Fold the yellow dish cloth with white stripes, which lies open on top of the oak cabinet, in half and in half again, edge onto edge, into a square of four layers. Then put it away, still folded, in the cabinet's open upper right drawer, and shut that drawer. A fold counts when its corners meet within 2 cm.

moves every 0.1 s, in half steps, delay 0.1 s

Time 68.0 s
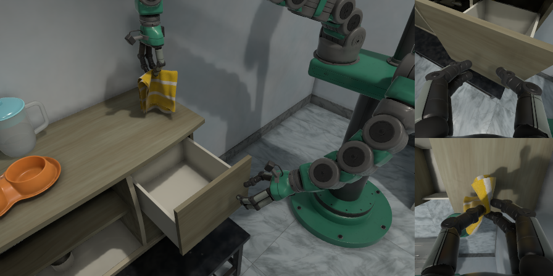C539 R449611472495600496430499571002t500493645i512519646m488506647e510546498 L517668394423557528534500594042t500530646i512471647m488471646e605579393

hold
hold
hold
hold
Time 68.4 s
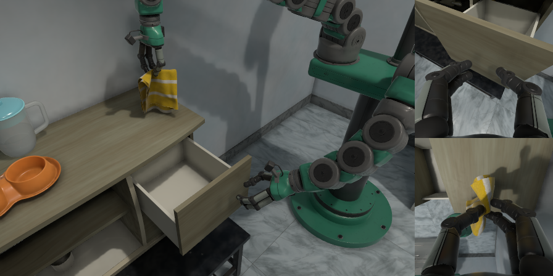C539 R449611472495600496430499571002t500493645i512519646m488506647e510546498 L517668394423557528534500594042t500530646i512471647m488471646e605579393

hold
hold
hold
hold
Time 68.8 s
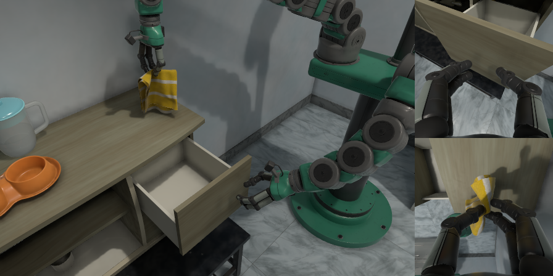C539 R449611472495600496430499571002t500493645i512519646m488506647e510546498 L517668394423557528534500594042t500530646i512471647m488471646e605579393

hold
hold
hold
hold
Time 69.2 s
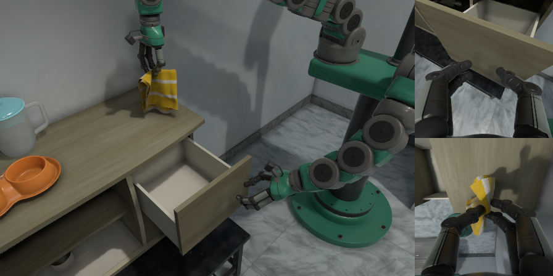C539 R449611472495600496430499571002t500493645i512519646m488506647e510546498 L517668394423557528534500594042t500530646i512471647m488471646e605579393

hold
hold
hold
hold
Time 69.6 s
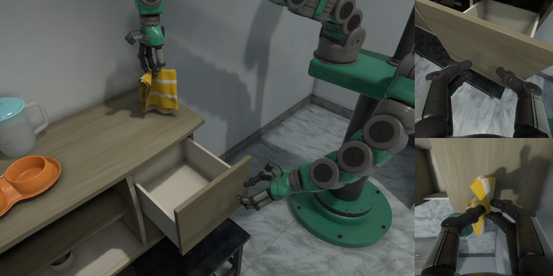C539 R449611472495600496430499571002t500493645i512519646m488506647e510546498 L517668394423557528534500594042t500530646i512471647m488471646e605579393

hold
hold
hold
hold
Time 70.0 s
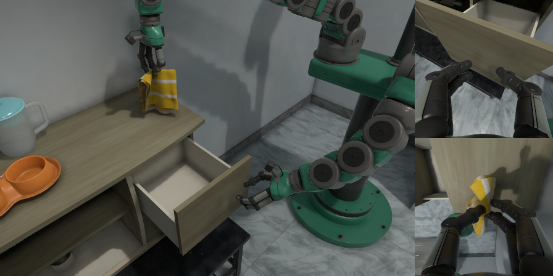C539 R449611472495600496430499571002t500493645i512519646m488506647e510546498 L517668394423557528534500594042t500530646i512471647m488471646e605579393

hold
hold
hold
hold
